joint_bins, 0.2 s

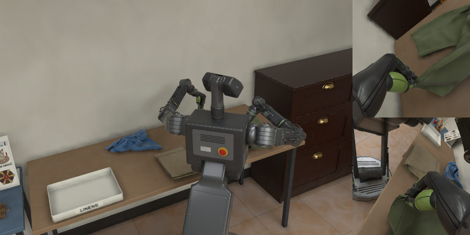R joints 61 28 -55 99 -78 99 115, 378 -63 136, 0 0 -100, -69 72 0, 0, tips 14 38 125, 23 52 126, 4 55 127, -13 47 121, -27 48 109. L joints 65 35 -33 63 68 -81 -27, 635 286 173, 0 -1 -100, -78 63 0, 0, tips 13 -40 125, 21 -51 126, 3 -51 126, -12 -47 122, -28 -49 109. Torso joints 379. Base. Camera -1347 -375 1166, 82 35 -45, 37 -93 -6

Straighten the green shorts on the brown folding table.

126 128 127 131 126 126 129 0 128 128 128 128 128 128 128 128 128 128 128 128 128 128 128 124 131 129 133 129 129 128 0 128 128 128 128 128 128 128 128 128 128 128 128 128 128 128 128 128 128 128
